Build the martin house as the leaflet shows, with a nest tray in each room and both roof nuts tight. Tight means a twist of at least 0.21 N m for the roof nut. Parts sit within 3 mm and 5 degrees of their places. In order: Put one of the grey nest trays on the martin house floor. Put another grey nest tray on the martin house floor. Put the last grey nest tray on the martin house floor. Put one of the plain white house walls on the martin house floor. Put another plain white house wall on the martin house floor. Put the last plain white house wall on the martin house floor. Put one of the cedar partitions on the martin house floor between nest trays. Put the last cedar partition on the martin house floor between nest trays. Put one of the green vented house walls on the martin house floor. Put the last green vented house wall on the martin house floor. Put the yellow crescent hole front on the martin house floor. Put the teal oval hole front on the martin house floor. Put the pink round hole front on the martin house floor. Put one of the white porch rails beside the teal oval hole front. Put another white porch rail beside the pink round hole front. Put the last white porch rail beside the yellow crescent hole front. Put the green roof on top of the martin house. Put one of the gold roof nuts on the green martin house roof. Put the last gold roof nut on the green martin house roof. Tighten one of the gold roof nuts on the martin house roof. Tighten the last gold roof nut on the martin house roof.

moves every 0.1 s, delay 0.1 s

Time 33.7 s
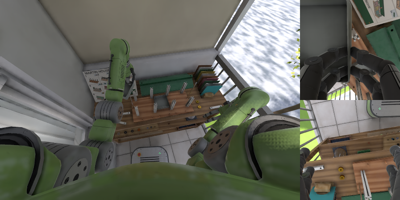C560 R607652304501600501400501492126t518426647i518574647m482574647r482426647e556615254 L469636368502600502532497595000t518505646i518493646m482494646r482506645e456602294

L536498506500482500500
L536503507500483500500
L533507507501484500500
L529511506501485500500
L522516505501488500500
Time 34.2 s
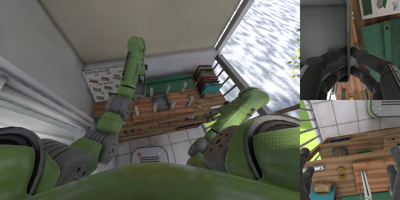C560 R607652304501600501400501492126t518426647i518574647m482574647r482426647e555615254 L488638372501600503500497600000t518505646i518493646m482494646r482506645e466602300

L516522504502490500500
L510532503502491499500
L506541502502493499500
L502542501502495499500
L499538500502496499500
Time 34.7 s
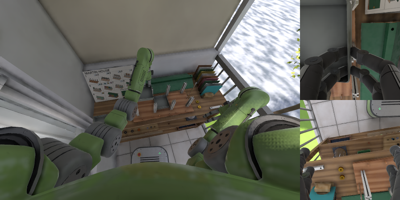C560 R606652304501600501400501492126t518426647i518574647m482574647r482426647e555615253 L495657375500600505482495598000t518505646i518493646m482494646r482506645e471615301

L498529499
L498519498501498500500
L498509499501499500500t500479488i500534477
L499503499
hold
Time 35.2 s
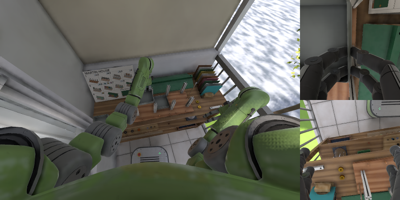C560 R607652304501600501400501492126t518426647i518574647m482574647r482426647e555615254 L495667376500600506479494598000t518505646i518493646m482494646r482506645e470619299

Le498487497
Le498486497
Le498486497
L498499498
hold
L498498498
hold
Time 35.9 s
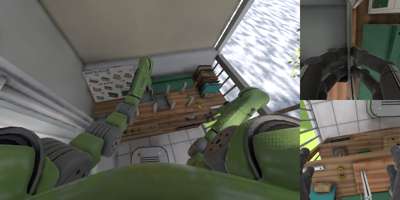C560 R607652304501600501400501492126t518426647i518574647m482574647r482426647e555615254 L495666376500600506479494598000t518505646i518493646m482494646r482506645e470619299

hold
hold
L498501499
L497503499
L497504499
L498505499
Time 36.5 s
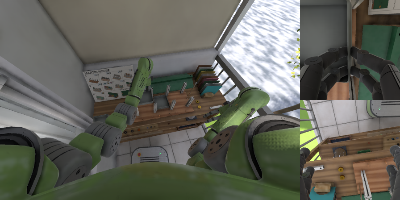C560 R607652304501600501400501492126t518426647i518574647m482574647r482426647e555615254 L494667376500600506479494598000t518505646i518493646m482494646r482506645e470619298

L499507499
L499511499
L499520500500501500500
L499529501
L498536500
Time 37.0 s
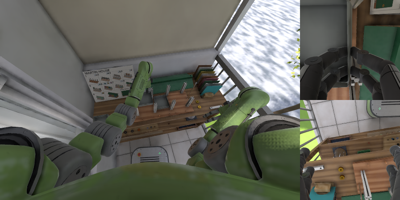C560 R607652304501600501400501492126t518426647i518574647m482574647r482426647e555615254 L494677376500600506480494598000t518505646i518493646m482494646r482506645e469621298

L498541498
L498543496
L499541497
L499535498
L499526500
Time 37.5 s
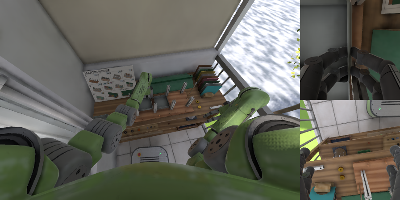C560 R607652304501600501400501492126t518426647i518574647m482574647r482426647e555615254 L493700376500600505480495598000t518505646i518493646m482494646r482506645e469621298

L500517500
L500511499
L500509498
L500508498
L499505498
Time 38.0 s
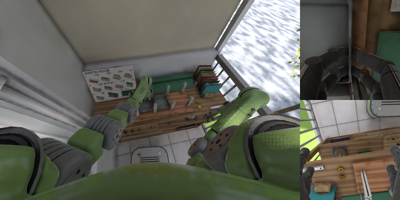C560 R607652304501600501400501492126t518426647i518574647m482574647r482426647e555615254 L494706376500600506480494598000t519506646i518493646m482494646r482506645e470619301

hold
Lm500532480
hold
hold
L499503497500499500500
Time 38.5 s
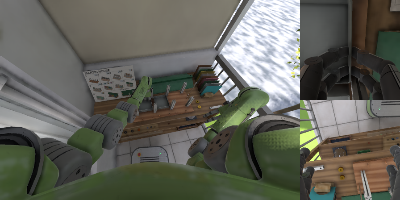C559 R606652304501600501400501492126t518426647i518574647m482574647r482426647e555615254 L494706377500600506480494598000t519506646i518493646m482494646r482506645e470619301

L500502496
hold
L499504496
hold
hold
